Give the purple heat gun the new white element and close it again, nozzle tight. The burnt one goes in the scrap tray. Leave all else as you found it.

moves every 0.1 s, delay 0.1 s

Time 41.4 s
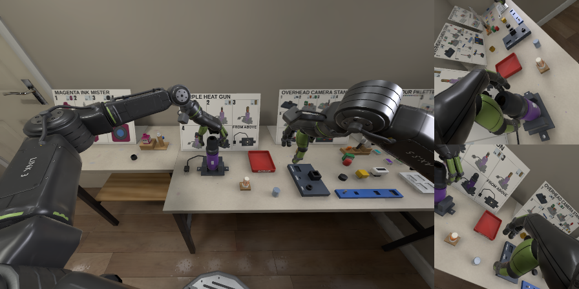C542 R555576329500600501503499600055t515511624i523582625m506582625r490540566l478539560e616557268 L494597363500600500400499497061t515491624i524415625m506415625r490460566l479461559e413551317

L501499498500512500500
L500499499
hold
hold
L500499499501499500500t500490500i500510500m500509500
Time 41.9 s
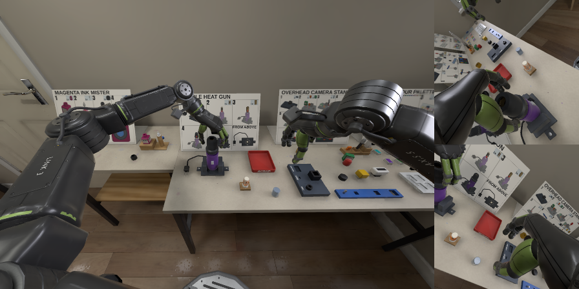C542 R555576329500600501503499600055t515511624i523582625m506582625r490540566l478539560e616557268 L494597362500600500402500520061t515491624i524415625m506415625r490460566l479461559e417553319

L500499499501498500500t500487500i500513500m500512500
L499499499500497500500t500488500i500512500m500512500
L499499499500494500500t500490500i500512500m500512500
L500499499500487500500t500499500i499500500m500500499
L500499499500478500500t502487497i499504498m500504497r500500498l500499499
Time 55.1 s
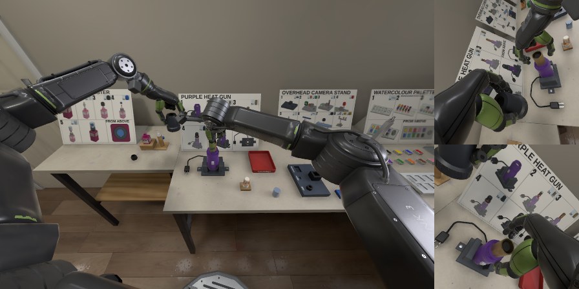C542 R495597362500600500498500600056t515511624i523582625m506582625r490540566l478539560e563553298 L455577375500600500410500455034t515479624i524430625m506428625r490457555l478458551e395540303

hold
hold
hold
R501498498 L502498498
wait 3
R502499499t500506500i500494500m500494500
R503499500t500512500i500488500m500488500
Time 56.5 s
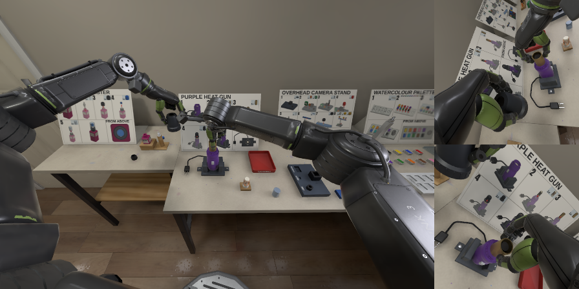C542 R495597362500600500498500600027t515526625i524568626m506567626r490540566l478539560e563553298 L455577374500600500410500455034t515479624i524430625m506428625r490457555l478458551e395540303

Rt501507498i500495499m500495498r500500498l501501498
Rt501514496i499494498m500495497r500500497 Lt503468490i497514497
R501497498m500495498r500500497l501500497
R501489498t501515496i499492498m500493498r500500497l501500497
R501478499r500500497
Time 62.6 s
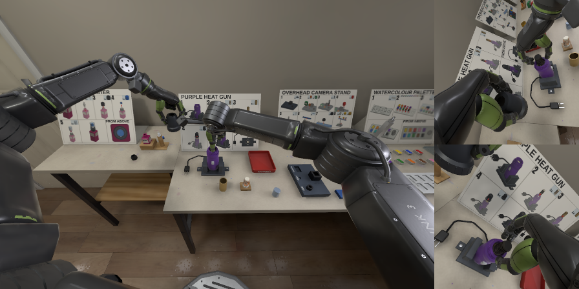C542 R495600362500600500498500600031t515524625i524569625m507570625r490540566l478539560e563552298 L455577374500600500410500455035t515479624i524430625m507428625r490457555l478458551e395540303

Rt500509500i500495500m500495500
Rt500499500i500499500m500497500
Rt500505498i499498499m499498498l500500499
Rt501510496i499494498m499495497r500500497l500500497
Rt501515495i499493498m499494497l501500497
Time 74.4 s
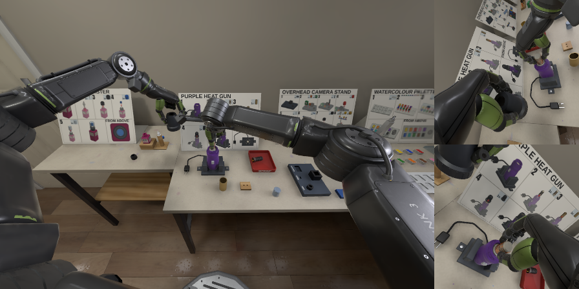C542 R494598362500600500499500600015t515531624i523561626m506562625r490542556l478542551e562550298 L455576374500600500410500455035t515479624i524430625m507428625r490457555l478458551e395540303

R501503499
R501501498
R501499498
hold
R500499499
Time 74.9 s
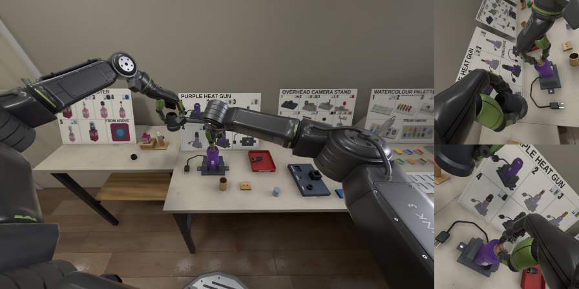C542 R494599362500600500499500600015t515531624i523561626m506562625r490542556l478542551e562550298 L455576375500600500410500455035t515479624i524430625m507428625r490457555l478458551e395540303

hold
hold
hold
R501498498t500508498i500496499m500496499
Rt500501500i500499500m500499500
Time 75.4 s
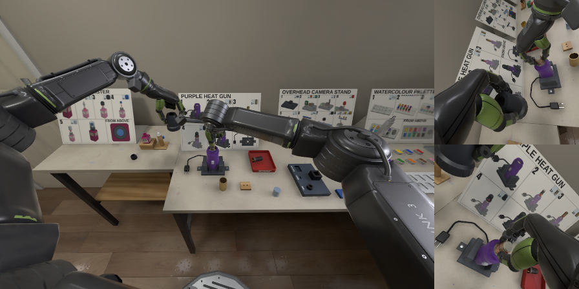C542 R494599362500600500499500600015t515531624i524561626m506562625r490542556l478542551e562550298 L455576375500600500410500455035t515479624i524430625m507428625r490457555l478458551e395540303

Rt500498500i500502500m500502500
R500496499t500496500i499504500m500504500
R500489499t500493500i500510500m500508500r500499501l500499501
R500480498t500481500i500519500m500519500r500497503l500500503
R501471497t500485500i500517500m500516500r500498506l500499503
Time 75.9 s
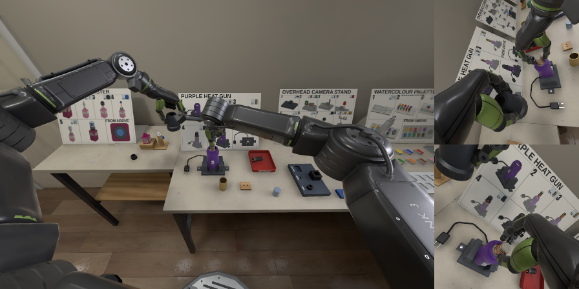C542 R494596362500600500499500600028t515525624i523568626m506569626r490542557l478541551e562549298 L455576374500600500410500455035t515479624i524430625m507428625r490457555l478458551e395540303

R503467494l501498506
R507474486
R512486476r500500502l500500503
R517496466r500500502l500500502
R520503459r500500502
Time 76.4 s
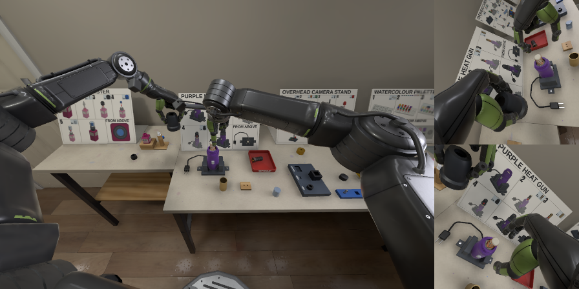C542 R498584353500600501499499600056t515511624i523582626m506582626r490540563l478540558e570542296 L455576374500600500410500455035t515479624i524430625m507428625r490457555l478458551e395540303

R519514459500499500500r500500502
R516524464r500500502l501500501
R512535475
R507543485499500499500
R503545493
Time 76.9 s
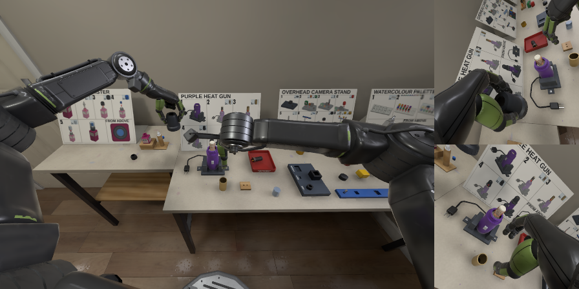C542 R505599338500600501498499600056t515511624i523582626m506582626r490540566l479539560e581548294 L455576375500600500410500455035t515479624i524430625m507428625r490457555l478458551e395540303

R502542496
R501532497e501522501
R501521497
R501510498
hold
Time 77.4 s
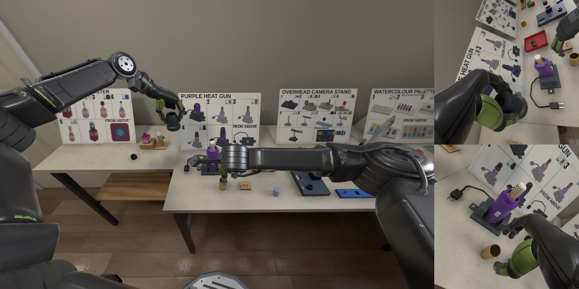C542 R506614336500600500498500600056t515511624i523582626m506582626r490540566l479539560e581557294 L455576375500600500410500455035t515479624i524430625m507428625r490457555l478458551e395540303

hold
R501505499t500501500m501499500
R502513499t500505500i500498500m500497500l500500499
R502520499t500502500m500498500l500499500
R501522500t500505499i500498499m500497499l500500499
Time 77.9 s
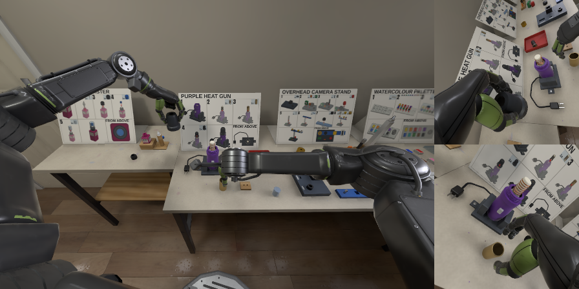C542 R506619336500600500498500600052t515514624i523581626m506581626r490540566l479539559e581559294 L455576375500600500410500455035t515479624i524430625m507428625r490457555l478458551e395540303

R500519499t500499500m500500499l500500501
R501514499
R501507499m500501500
hold
hold
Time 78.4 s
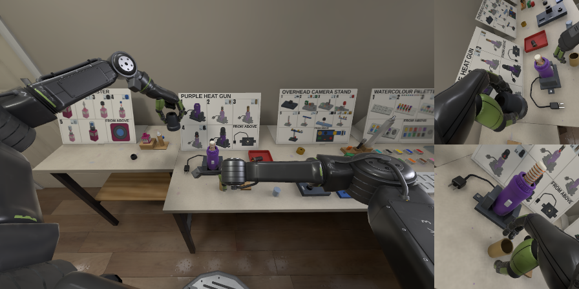C542 R506627337500600500498500600051t515514624i523580625m506580625r490540566l479539560e581564294 L455576375500600500410500455035t515479624i524430625m507428625r490457555l478458551e395540303

hold
R500499499t500512500i500488500m500489500
R499499499
Rt500512500i500489500m500488500
Rt500507500i500494500m500493500
Rt500503499i500499500m500499500l500500499
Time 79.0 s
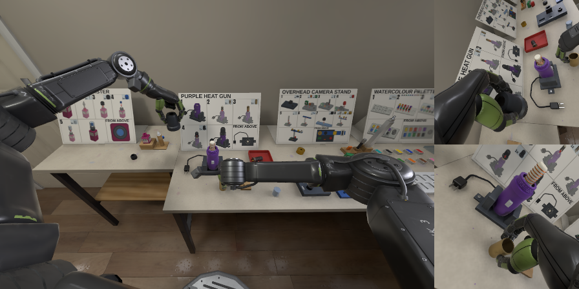C542 R506627337500600500498500600028t515525625i523568625m506568625r490540566l479539560e580564294 L455576375500600500410500455035t515479624i524430625m507428625r490457555l478458551e395540303

Rt501508498i500497499m500499499r500500498l500500497
Rt502513496i499495498m500496498r500500497l501500497 Lt502468490m499516494
Rt501511497r500500497
Rt501512497i499492498m500493498r500500497l501501497
R501497499r500500497
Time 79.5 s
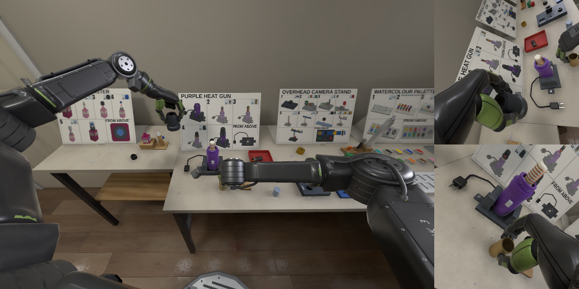C542 R506627337500600500498500600025t515528624i523568625m506568625r490540563l479539557e580564294 L455576375500600500410500455035t515479624i524430625m506428625r490457555l478458551e395540303

R501489498r500500497l500500498
R501479499r500500497l500500498
R500467500
R499457500m500495498r500501497l500501498
R498451502
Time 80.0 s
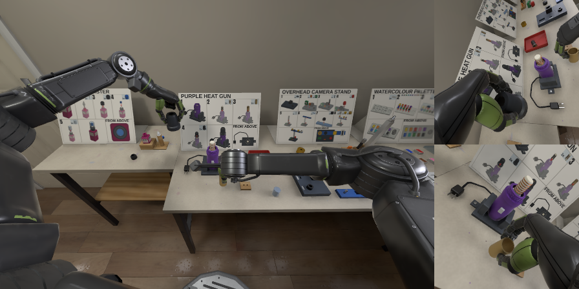C542 R505614337500600501498499600025t515527624i524567625m506567625r491540558l479540553e581556294 L455576375500600500410500455035t515479624i524430625m506428625r490457555l478458551e395540303

R498451504
R498450507r499501499l500501499
R497451509
R494455516
R490461524r500502499
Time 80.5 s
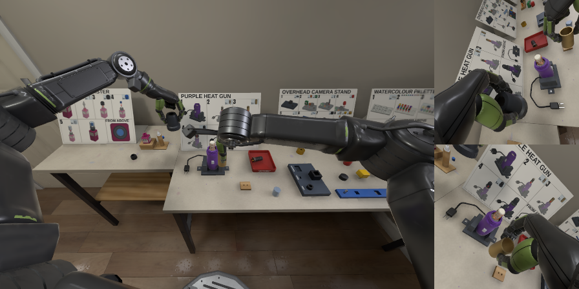C542 R503588342500600500498500600025t515527624i524567625m506567624r490541557l478542552e578542294 L455576375500600500410500455035t515479624i524430625m506428625r490457555l478458551e395540303

R486472534
R484483539
R486492535
R489497527
R494504515
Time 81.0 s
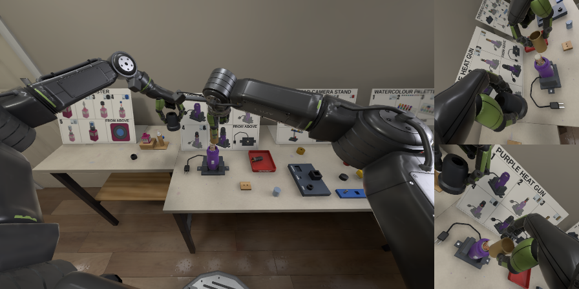C542 R496580359501600499498501600025t515527624i524567625m506567624r490543556l478542551e566539296 L455576375500600500410500455035t515479624i524430625m506428625r490457555l478458551e395540303

R498509505
R501507501
R501502499
hold
hold
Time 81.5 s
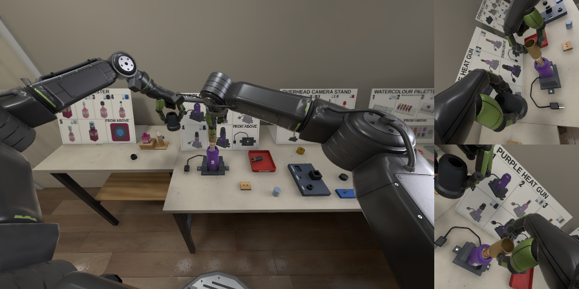C542 R495582362500600500498500600025t515527624i524567625m506567624r490543556l478542551e562541297 L455576374500600500410500455035t515479624i524430625m506428625r490457555l478458551e395539303

R500500499
R500502500
R500509500
R501517499
R501520499
R501518499
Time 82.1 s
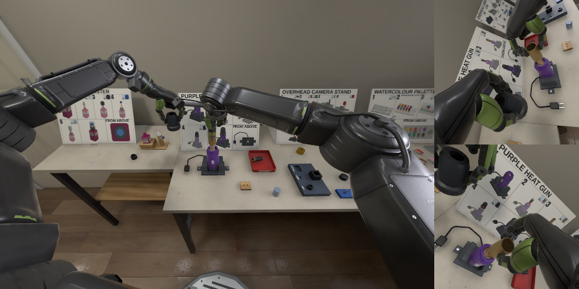C542 R495587363500600500498500600025t515527624i524567625m506567624r490543556l478542551e562543298 L455576375500600500410500455035t515479624i524430625m506428625r490457555l478458551e395539303

R501510498
R501502499
R501499499
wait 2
R500500498
hold
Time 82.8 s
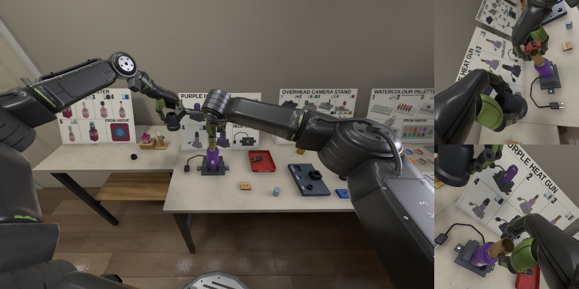C542 R495592363500600500498500600025t515527624i524567625m506567624r490543556l478542551e562546298 L455576374500600500410500455035t515479624i524430625m506428625r490457555l478458551e395539303

R500502497
R501503498
R501503499
R501503499e499508501
R501499499e499501500
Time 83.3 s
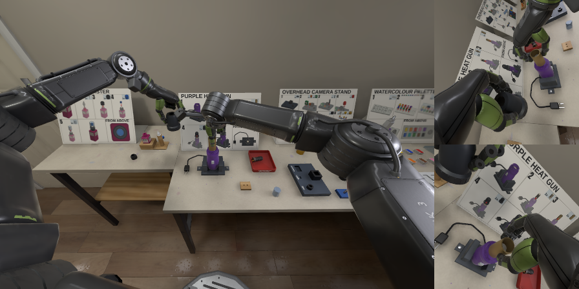C542 R495594363500600501498500600025t515527624i524567625m506567624r490543556l478542551e562547298 L455576375500600500410500455035t515479624i524430625m506428625r490457555l478458551e395539303

hold
R500499499
R500498498
hold
hold
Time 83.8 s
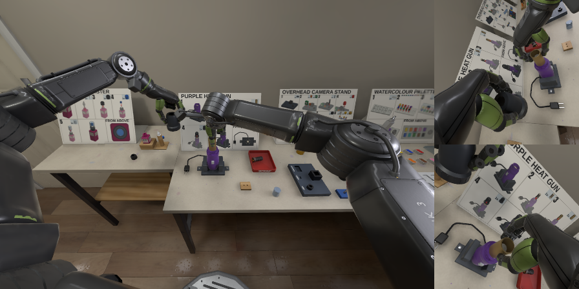C542 R495594362500600500498500600025t515527624i524567625m506567624r490543556l478542551e562546298 L455576374500600500410500455035t515479624i524430625m506428625r490457555l478458551e395540303

hold
hold
R500498499
R501497499
hold
R502500499
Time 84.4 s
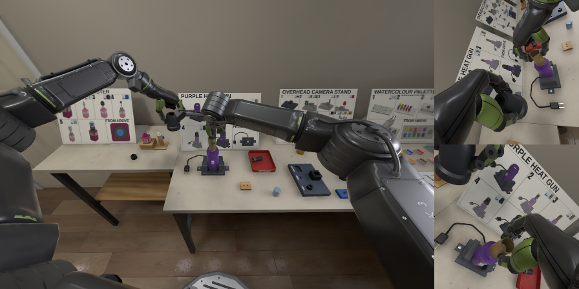C542 R495593362500600500498500600025t515527624i524567625m506567624r490543556l478542551e562546298 L455576375500600500410500455035t515479624i524430625m506428625r490457555l478458551e395540303

R501503498
R501504498
R501504499
R501504499
R500503498
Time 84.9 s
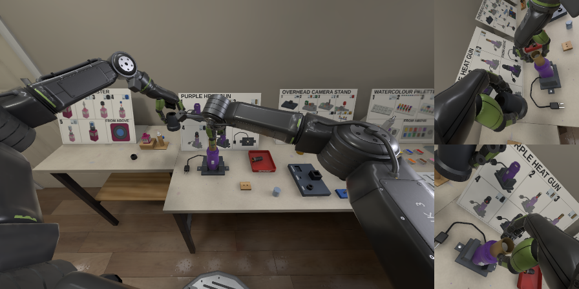C542 R495595362500600500498500600025t515527624i524567625m506567624r490543556l478542551e563547298 L455576375500600500410500455035t515479624i524430625m506428625r490457555l478458551e395540303

R500503498
R501504499
R501503499
R501499499
hold
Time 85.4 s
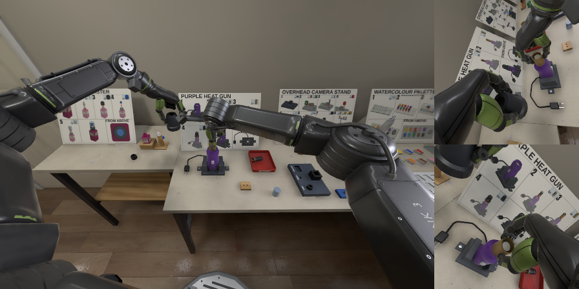C542 R495597363500600500498500600025t515527624i524567625m506567624r490543556l478542551e563548298 L455576375500600500410500455035t515479624i524430625m506428625r490457555l478458551e395540303

hold
hold
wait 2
Rt502511497m500496499
R501498498t501505499i500496500m500498500
Rt500499500i500501500m500501500
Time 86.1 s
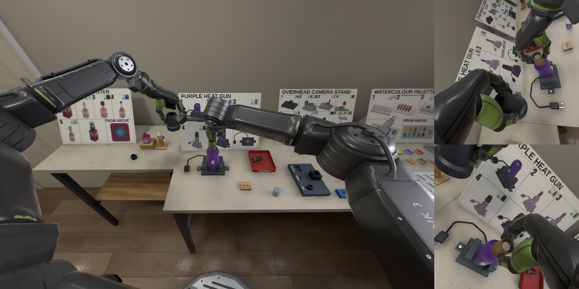C542 R495597363500600500498500600025t515527624i524567625m506567624r490543556l478542551e563548298 L455576375500600500410500455035t515479624i524430625m506428625r490457555l478458551e395540303

Rt500498500i500502500m500502500
R501496499t500496500i500504500m500504500
R501487499t500488500i500512500m500512500r500498502l500499502
R501476498t500487500i500512500m500513500r500499504l501497503
R502465498r500497505l501498505
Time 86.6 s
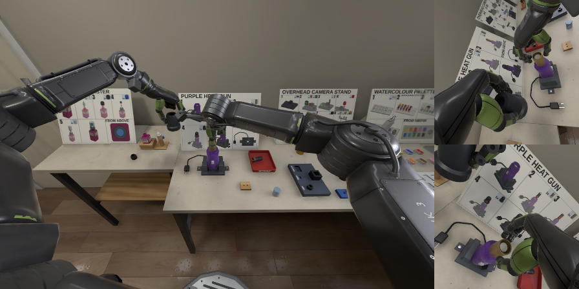C542 R495594362500600500498500600042t515518624i524576625m506575625r490542557l478541552e563547298 L455576374500600500410500455035t515479624i524430625m506428625r490457555l478458551e395540303

R506461496r500499506l500499503
R517468490r500500504l500500502
R530481484r500501503l500500502 L502499498500499500500
R544490477500501501500i500501500r500500502 L506499497500494500500
R554494471499502501500r500500502 L510498496500487500500
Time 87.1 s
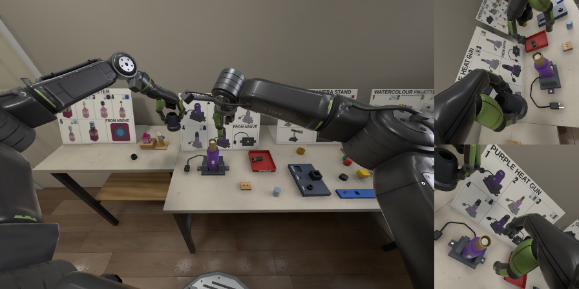C542 R507579356500600501498499600055t515511624i524582625m507582625r490541564l478539558e576538294 L456576374500600500412500452035t515479624i524430625m506428625r490457555l478458551e395539302

R559496467499502500500l500500502 L515498494500478500500
R559497466r500500501 L519499493501470500500
R559497467499501500500 L521499492501466500500
R559497468499501500500 L523499491500464500500e510480502
R555497470499501500500l501500500 L524500491500463500500e518477507
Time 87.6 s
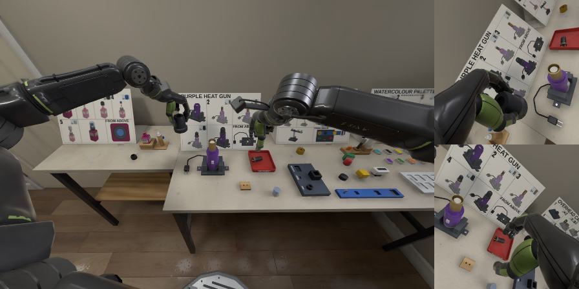C542 R535577341499600501501499600056t515511624i524582625m507582625r490541566l478539559e600539282 L464576372500600500444500417035t515479624i524430625m506428625r490457555l478458551e394536301

R549497474499501500500 L524499492500463500500e526477512
R537498480499501499500 L524500492500462500500e533478515
R524498486 L524500491500462500500e540478517
R511498493 L524500491500463500500e545480517
R503498498500500500500 L523499492501463500500t501469490i498515495e549482516
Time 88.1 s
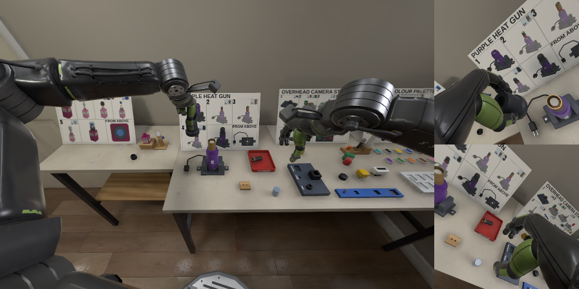C541 R555576330500600500503500600056t515511624i524582625m507582625r490541566l479539559e617541264 L477577367499600500509500400035t515479624i524430625m506428625r490457555l478458551e408524307

L523500492500462500500e552487515
L524500491500462500500e554491513
L524500491500463500500e555496511
L523500492500464500500e552501508
L518504493500466500500e546506507
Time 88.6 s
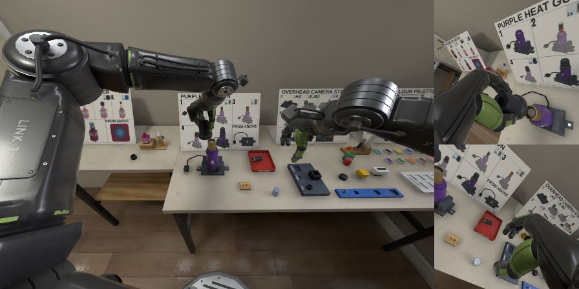C542 R555576330500600500502500600056t515511624i524582625m507582625r490541566l479539559e618541263 L489577363500600500571500430034t514479624i524431625m506428625r490457555l478458551e435517314

L512507494500469500500
R499499499 L505508497500476500500
L501508499500484500500
L499505499t504468490i498514496
L498501499500498500500
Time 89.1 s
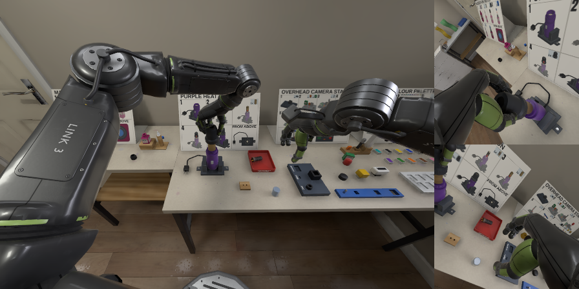C542 R555577330500600500502500600056t515511624i524582625m507582625r490541566l479539559e617541263 L494582362499600500595500468034t514479624i524431625m506428625r490457555l478458551e452521317

hold
hold
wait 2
R498499500
L498499500
hold
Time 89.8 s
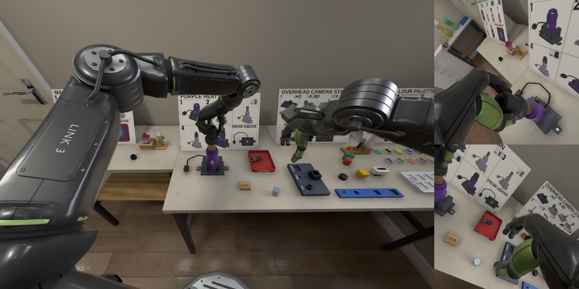C542 R554577330500600500502500600056t515511624i524582625m507582625r490541566l479539559e617541263 L494582362499600500595500468035t515479624i523431625m506428625r490457555l478458551e452522317

hold
hold
L499500502
L499501504
L499505503
L499507501
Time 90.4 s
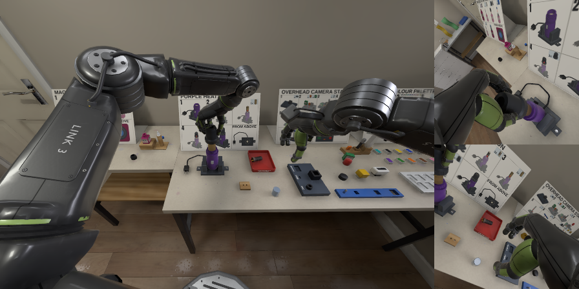C542 R555577330500600500502500600056t515511624i524582625m507582625r490541566l479539559e617541264 L494583363499600499595500468035t515479624i523431625m506428625r490457555l478458551e453523318

L499508500
L499507499
L499504499
L499501499
hold
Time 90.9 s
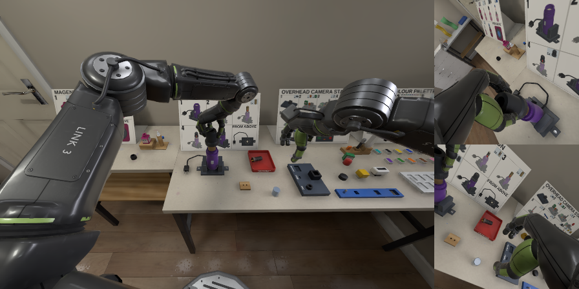C542 R554577330500600500502500600056t515511624i524582625m507582625r490541566l479539559e617541264 L494586364499600500595500468035t515479624i523431625m506428625r490457555l478458551e453525318

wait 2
L499499499
L498500499
L499502500
L499504500
L499505499
L499505498
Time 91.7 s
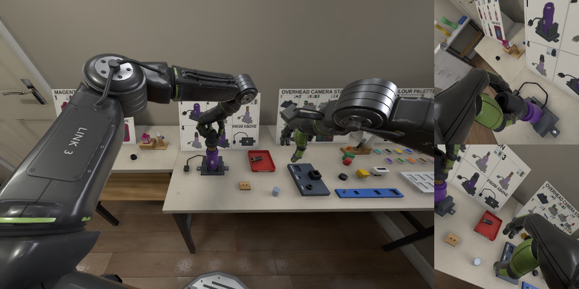C542 R555577330500600500502500600056t515511624i524582625m507582625r490541566l479539559e617541264 L494588364499600500595500468034t515479624i523431625m506429625r490457555l478458551e453525319

L499498499
hold
hold
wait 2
L499499499
hold
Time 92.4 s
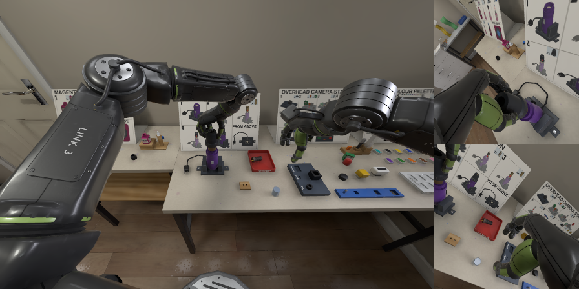C542 R554577330500600500502500600056t515511624i524582625m507582625r490541566l479539559e617541264 L494588364499600500595500468035t515479624i523431625m506429625r490457555l478458551e453526319

L500500499
L500501499
L500502499
L499504499
L499505499
L499504499
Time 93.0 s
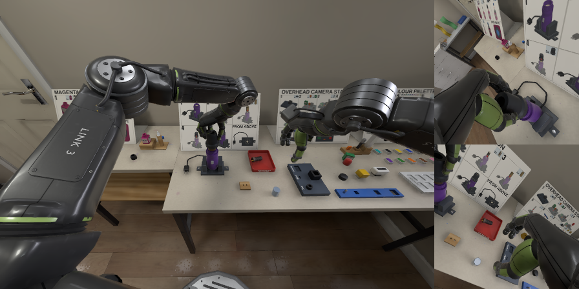C542 R554577330500600500502500600056t515511624i524582625m507582625r490541566l479539559e617541264 L494590364499600500595500468035t515479624i523431625m506429625r490457555l478458551e453527319

L499504499
L499504499
L498504499
L499504499
L499504499
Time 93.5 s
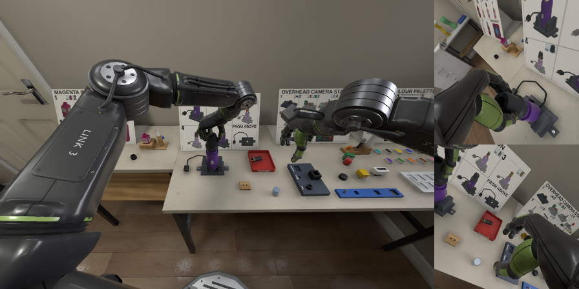C542 R554577330500600500502500600056t515511624i524582625m507582625r490541566l479539559e617541264 L494593364499600500595500468035t515479624i523431625m506429625r490457555l478458551e453528320

L499504499
L499504499
L499504499
L499504499
L499504499
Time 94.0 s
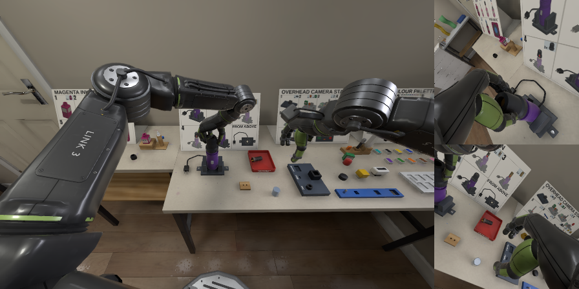C542 R554577330500600500502500600056t515511624i524582625m507582625r490541566l479539559e617541264 L494595364499600500595500468035t515479624i523431625m506429625r490457555l478458551e453529320

hold
L499499499
hold
hold
hold
hold
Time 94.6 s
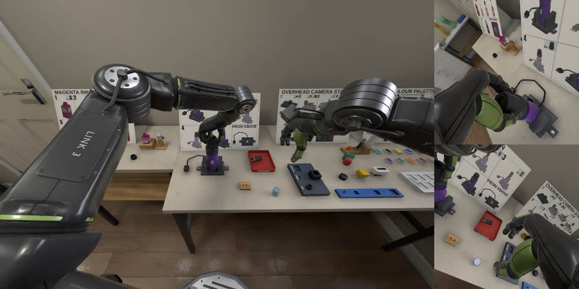C542 R555577330500600500502500600056t515511624i524582625m507582625r490541566l479539559e617541264 L494595364499600500595500468035t515479624i523431625m506429625r490457555l478458551e453530320

hold
L500499499500511500500
L500499499500523499500
L500499499500535499500
L501500499501545500500e467491496
L501500499501549500500
